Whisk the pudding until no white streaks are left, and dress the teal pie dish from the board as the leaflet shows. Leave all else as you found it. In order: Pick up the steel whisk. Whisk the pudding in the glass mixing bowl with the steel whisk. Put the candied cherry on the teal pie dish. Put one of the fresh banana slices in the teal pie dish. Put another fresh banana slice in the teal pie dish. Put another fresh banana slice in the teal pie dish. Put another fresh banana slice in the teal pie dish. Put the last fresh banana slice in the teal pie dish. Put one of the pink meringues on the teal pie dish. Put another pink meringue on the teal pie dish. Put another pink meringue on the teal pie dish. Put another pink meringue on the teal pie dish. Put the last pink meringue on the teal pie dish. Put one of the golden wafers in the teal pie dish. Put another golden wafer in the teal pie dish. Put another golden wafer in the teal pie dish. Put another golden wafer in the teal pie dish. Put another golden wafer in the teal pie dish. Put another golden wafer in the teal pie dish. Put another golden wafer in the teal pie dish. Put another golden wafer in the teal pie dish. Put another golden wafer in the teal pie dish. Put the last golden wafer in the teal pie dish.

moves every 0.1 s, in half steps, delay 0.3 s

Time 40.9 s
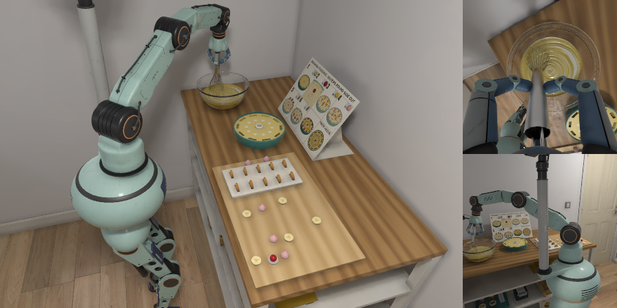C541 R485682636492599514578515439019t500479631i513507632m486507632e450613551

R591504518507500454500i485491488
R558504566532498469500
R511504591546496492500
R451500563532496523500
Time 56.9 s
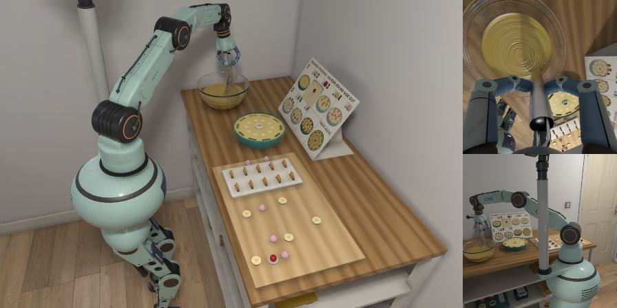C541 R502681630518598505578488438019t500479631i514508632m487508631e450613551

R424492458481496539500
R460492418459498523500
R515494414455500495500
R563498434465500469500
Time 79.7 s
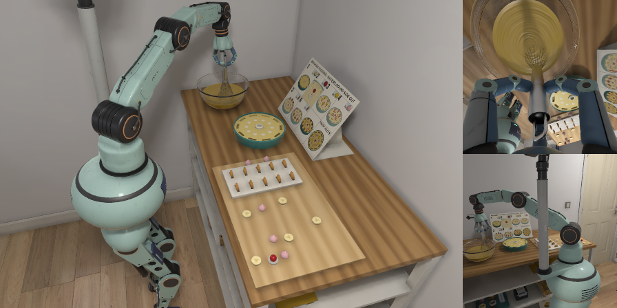C541 R496679625509599495578490439019t500479631i514507632m487508632e450613551

R455502572538496522500i483491486
R417498536521494542500
R416492480493496544500
R439492431466496533500
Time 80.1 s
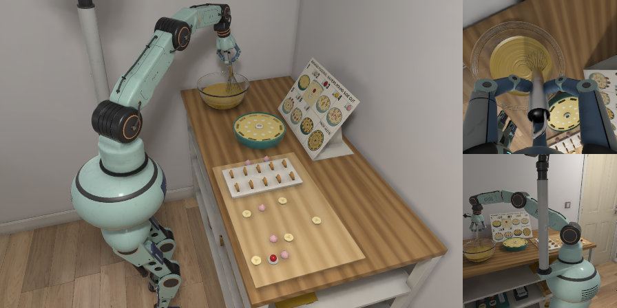C541 R500680638515597517578498438019t500479631i514507632m487508632e450613551

R490494413456498505500
R542496420457500478500
R577498464481500460500
R587502517509498453500
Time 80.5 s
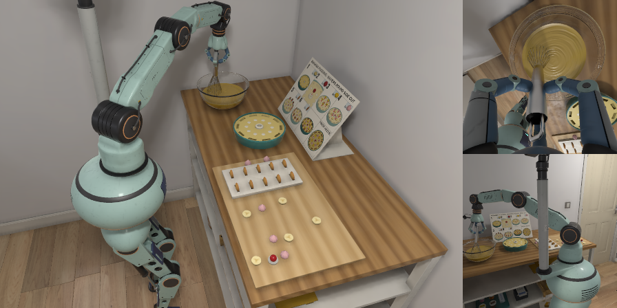C541 R485679631491599506578511439019t500479631i513508631m486508632e450613550

R557504564532498469500
R509504591546496494500
R454500575538494522500
R418496538521494542500
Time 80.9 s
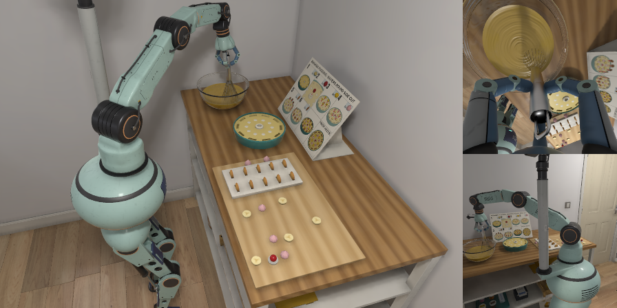C541 R501680628518598501577486438019t500479631i513508632m487508632e450612550

R416492480493496544500
R437492432467496535500
R492494413456498507500
R545496421457500478500i485491488m517489485
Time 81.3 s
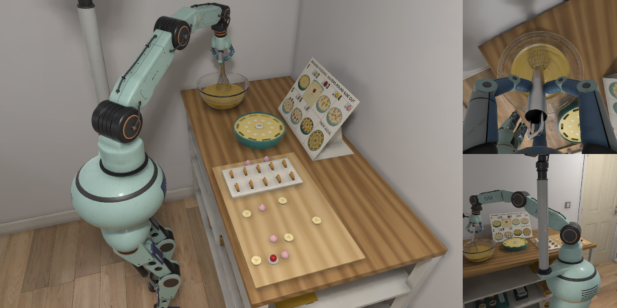C541 R490680640499598520579513439019t500479631i513508631m486508632e450612550

R577498466481500460500
R585502518509498453500
R556504564532498469500
R509504591546496494500
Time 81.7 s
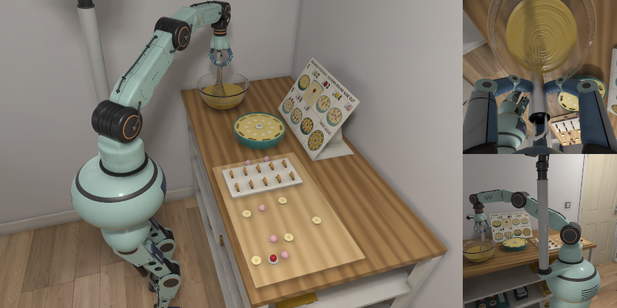C541 R492679623502600493578494438019t500479631i513508632m487508632e450613551

R456500574538496522500
R417496536521494542500
R414494480493496544500
R439492431466496533500
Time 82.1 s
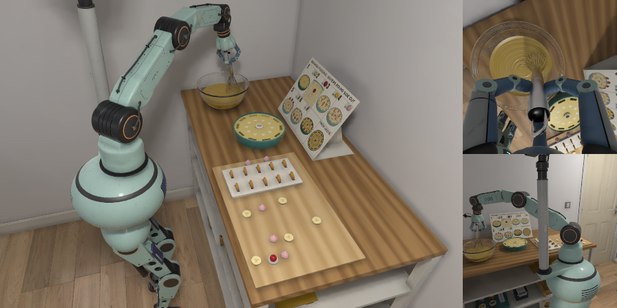C541 R500680638515597517578499438019t500479631i513508632m487508632e450613551

R492494413456498507500
R543496424460500479500
R573500479488500462500
R577504539519498459500
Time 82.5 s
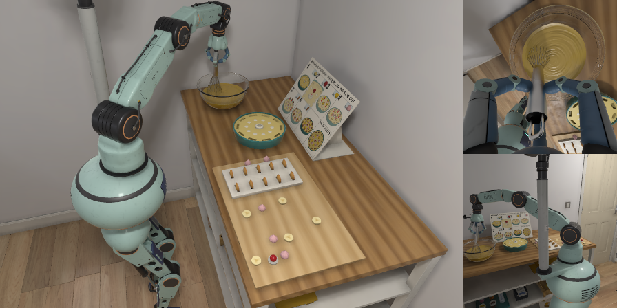C541 R485679631491599506578511439019t500479631i513508631m486508632e450612550

R530504570535498483500
R474502571537498512500
R439498527515498529500
R432494477490496535500
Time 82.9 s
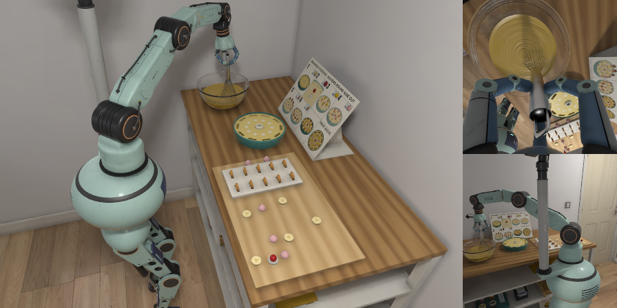C541 R500680630514599505578492438019t500479631i513508632m487508632e450612550

R472494444473498515500
R524496434465500490500
R559496461478502469500
R573500500498500461500
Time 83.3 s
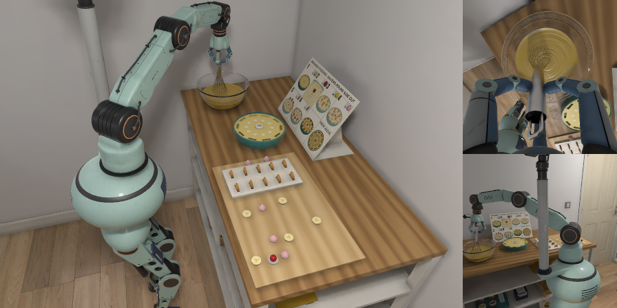C541 R488680633496600509579509439019t500479631i513508631m486508632e450612550

R549502550525498473500t500513492m517488484
R511504582544496493500
R459500571538496520500
R419496536521496542500
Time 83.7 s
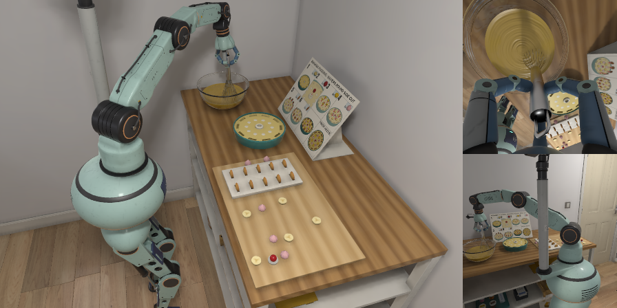C541 R501680628517599501578488438019t500479631i513508632m487508632e450613551

R414494480493496544500
R438492433466496533500
R490492415454498508500
R544496419458498479500
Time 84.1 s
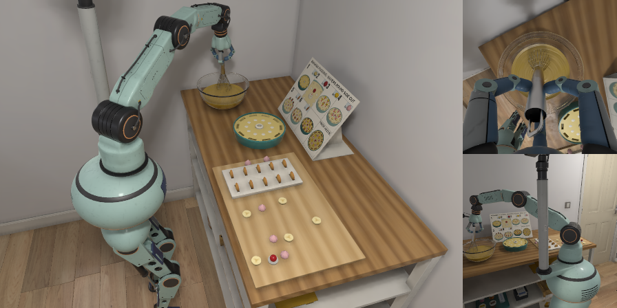C541 R490680640499598521578513439019t500478631i513508631m487508632e450612550

R577500466481500460500
R586502515507500454500
R556504564532498469500
R509504591546496492500
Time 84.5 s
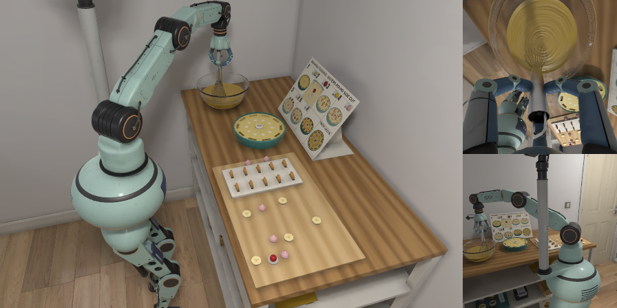C541 R492679623502600494579494438019t500479631i513508632m487508632e450613551

R456500574540494521500
R417498536521494542500m516488485
R414492480493496544500
R438492433467496535500
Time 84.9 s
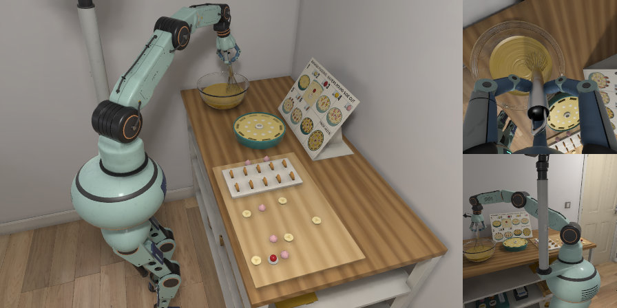C541 R500680638516597517578498438019t500478632i513508631m487508632e450613551

R492492414456498507500
R545496421457500478500
R577500464479500460500
R585502518507498454500
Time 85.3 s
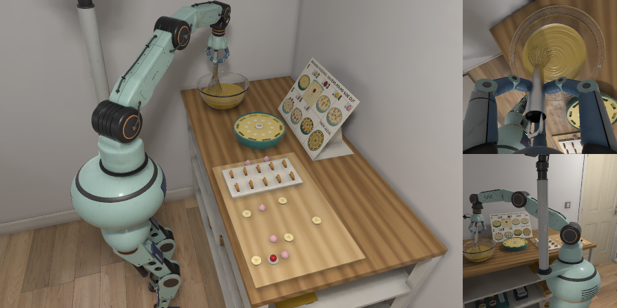C541 R485679631490599506578511439019t500478631i513508631m486508632e450612550

R556504564532498469500
R509504589548496493500
R455500572540494521500
R416496539521494542500
